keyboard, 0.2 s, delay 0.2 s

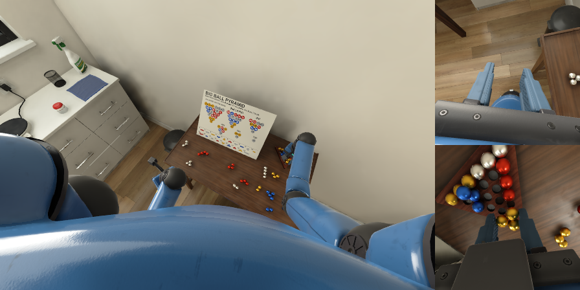R 407 854 361, 0 100 -1, 67 -1 -75, 34. L -265 713 216, -54 80 27, 70 25 67, 40. Base. Head 9 62. Camera 903, 0 88 47, 100 0 0

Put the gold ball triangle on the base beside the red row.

R> x10
